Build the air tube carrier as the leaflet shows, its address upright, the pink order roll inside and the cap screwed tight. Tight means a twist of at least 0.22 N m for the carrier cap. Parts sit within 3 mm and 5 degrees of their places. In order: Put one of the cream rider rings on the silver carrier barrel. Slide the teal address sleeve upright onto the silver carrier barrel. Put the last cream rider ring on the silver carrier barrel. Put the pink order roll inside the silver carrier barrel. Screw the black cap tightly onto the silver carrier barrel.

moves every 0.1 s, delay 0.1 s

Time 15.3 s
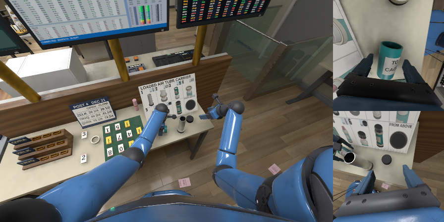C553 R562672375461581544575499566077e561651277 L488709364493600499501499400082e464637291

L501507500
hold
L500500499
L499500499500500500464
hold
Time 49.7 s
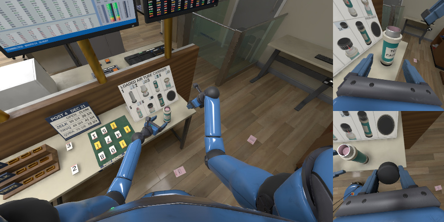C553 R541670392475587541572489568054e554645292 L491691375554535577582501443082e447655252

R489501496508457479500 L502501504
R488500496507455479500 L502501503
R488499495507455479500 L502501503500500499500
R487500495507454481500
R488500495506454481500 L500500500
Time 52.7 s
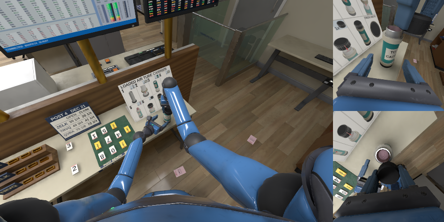C553 R503671378500600500600500505054e531633305 L493693377554534577582500443082e448654255

hold
R500499500
hold
hold
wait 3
L504502504
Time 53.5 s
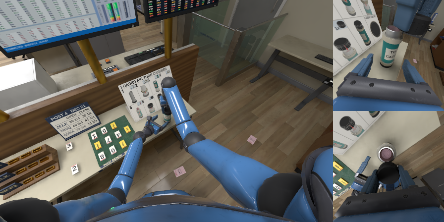C553 R502671378500600499599500514054e530632306 L493693377554534577582500442082e448654255

L508504510
L513507517
L517509522500499500500
L517509522
L513508519
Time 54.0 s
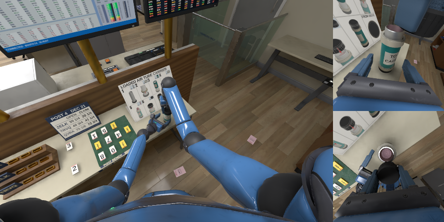C553 R502671378500600499599500514054e530632306 L498695384554534577582500443082e450652263

L510507515
L507505510
L504502505
hold
hold
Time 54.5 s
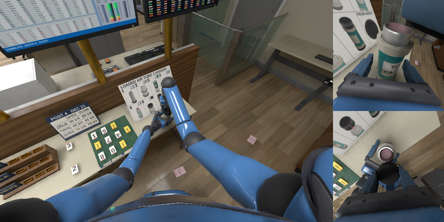C553 R502671378500600499599500514054e530632306 L503699391553534577582500443082e454649273

L500500499500500500460
L500500499500500500460
L500500500500500500460
L500499500
L500499500500500500473
hold
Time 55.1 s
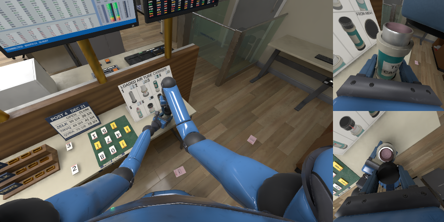C553 R502671378500600499599500514054e530632306 L503699391553534577582500443054e454649273

hold
L500501500
L500503500
L500505500
L500506500
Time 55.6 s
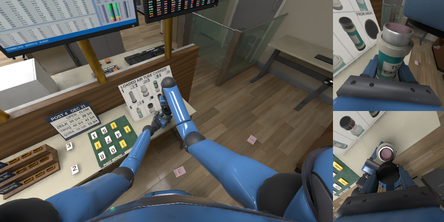C553 R502671378500600500599500514054e530632306 L503699391554534577582500443052e454649274

L500507500
hold
hold
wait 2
R500501508
R499502515
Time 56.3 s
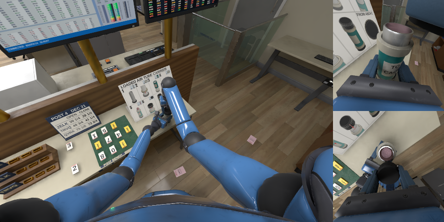C553 R502671378500600500599500514054e530632307 L503699392554533577582500443052e454648275

R498503521500499500500
R498504523
R498506520
R499508515
R500510508
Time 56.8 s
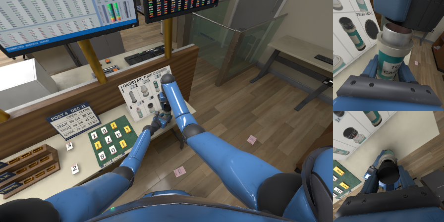C553 R501673387500600499599500515054e529625314 L503699392554533577582500443052e454648275

R500510503
R500509502
R500508502
hold
R500504501
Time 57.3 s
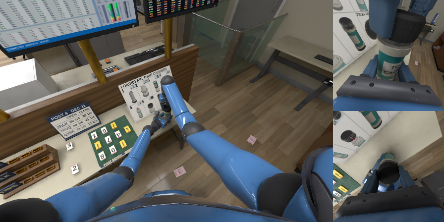C553 R501677389500600500599500515054e529624315 L503699392554533578582500443052e454648275

R500504501500500500500
hold
R500504501500502500500
R500504501500512500500
R500504501500524500500
R500504501500538500500
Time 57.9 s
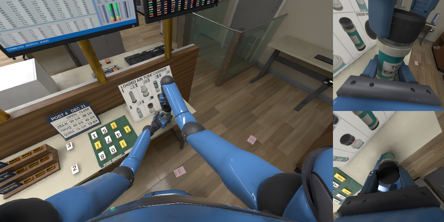C553 R501677389500600500600500503054e528624315 L503699392554533578582500443052e454648275

R500504501500550500500
R500504501500555500500
R500504501500556500500
R500503501500556500500
R500503501500555500500
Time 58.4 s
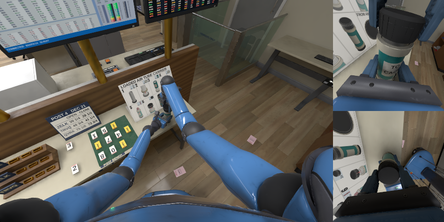C553 R501677389500600500561500420054e528624315 L503699392554533578582500443052e454648275

R500503501500556500500
R500503501500556500500
R501503501500556500500
R501503501500556500500
R500503501500556500500
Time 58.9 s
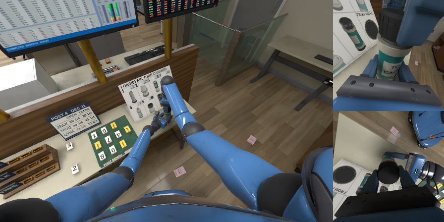C553 R501677389500600500461500408054e529624314 L503699392554533578582500443052e454648275

R500503501500555500500
R500503501500555500500
R500503501500556500500
R500503500500556500500
R500503500500556500500
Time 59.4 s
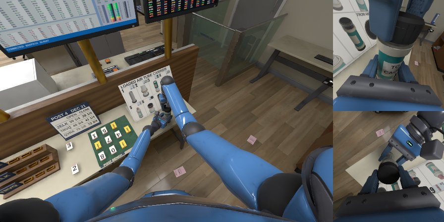C553 R501677389500600500401500487054e528624314 L503699392554533578582500443052e454648275

R500502501500556500500
R500502501499555500500
R500502500500555500500
R500502500500555500500 L500507499
R500502501500555500500
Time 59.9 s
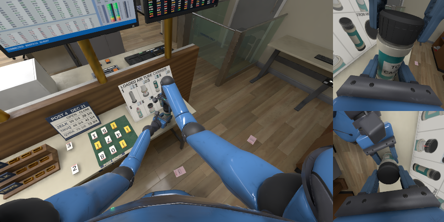C553 R501677389500600500439500579054e529624314 L503699392554533578582500443052e454648275

R500502501500555500500 L500507499499500501500
R500502501500556500500
R500502501500555500500
R500502501500555500500
R500502501500553500500
